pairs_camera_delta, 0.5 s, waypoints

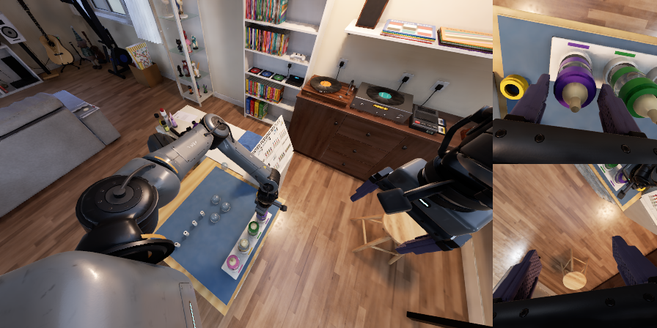R 253 103 308, 0 58 81, -42 -74 53, 94. L 86 246 857, 0 58 81, -55 68 -49, 64. Base. Camera 1734, 0 -58 -81

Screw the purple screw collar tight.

R: position x=+0 y=+0 z=+0 | L: position x=-1 y=-5 z=-6 rotation rx=+0.0 ry=-36.4 rz=-50.5 | base forward=+0 left=+0 turn_left=+0.0
